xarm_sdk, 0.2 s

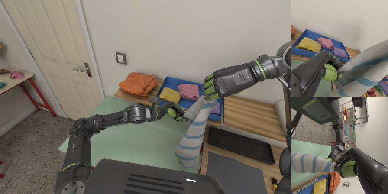R 440 -60 612, 40 41 -82, -72 69 -1, 0, tips 20 40 124, 21 56 126, 4 48 126, -12 47 121, -27 49 109. L 476 -3 436, 7 -91 -41, -100 -8 0, 0, tips 17 -36 125, 24 -50 126, 4 -51 126, -12 -47 121, -28 -50 110. Base. Camera 29 4 923, 69 28 -67, 38 -93 0
right.set_servo_cartesian([439.8, -59.7, 611.9, -179.4, 35.1, -133.6])
right.set_gripper_position(0)
right.move_thumb(20.0, 39.8, 124.0)
right.move_index(21.2, 56.3, 126.2)
right.move_middle(4.1, 48.3, 125.8)
right.move_ring(-12.1, 46.9, 121.4)
right.move_little(-27.3, 49.2, 109.1)
left.set_servo_cartesian([475.9, -3.4, 435.5, -179.7, -65.8, -85.9])
left.set_gripper_position(0)
left.move_thumb(16.9, -35.8, 125.3)
left.move_index(24.4, -50.0, 125.6)
left.move_middle(4.1, -50.6, 126.4)
left.move_ring(-12.1, -47.0, 121.4)
left.move_little(-28.0, -49.5, 109.6)
base.move(0.0, 0.0, 0.0)

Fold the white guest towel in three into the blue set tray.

right.set_servo_cartesian([439.8, -59.6, 612.1, -179.4, 35.1, -133.6])
right.move_thumb(17.3, 60.4, 115.0)
right.move_index(19.6, 42.2, 120.6)
right.move_middle(4.2, 41.7, 122.1)
right.move_ring(-12.0, 46.9, 121.4)
right.move_little(-28.0, 49.4, 109.1)
left.move_thumb(17.1, -61.5, 115.5)
left.move_index(19.6, -36.1, 119.4)
left.move_middle(4.6, -43.3, 122.7)
base.move(0.0, 0.2, 0.0)
